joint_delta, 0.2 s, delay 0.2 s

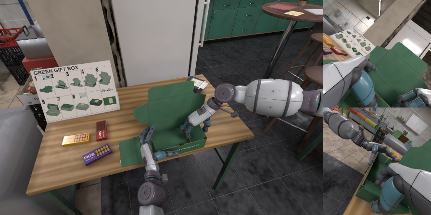R joints 84 41 -84 86 101 -52 -54, 707 -99 831, 0 0 -100, 7 100 0, 56, tips 22 20 153, 29 96 155, 6 96 154. L joints 16 10 -13 99 131 -2 -49, 709 74 856, 63 -77 -12, -77 -58 -27, 119, tips 5 33 140, 30 -129 154, 1 -139 150. Torso joints 508. Base. Camera 243 205 1505, 71 -20 -68, -28 -96 -1

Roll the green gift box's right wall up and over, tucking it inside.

R501500500500500499501499t500500500i500500500m500499500 L501502497499504505505500t512505499i500499500m512516507 B500500500
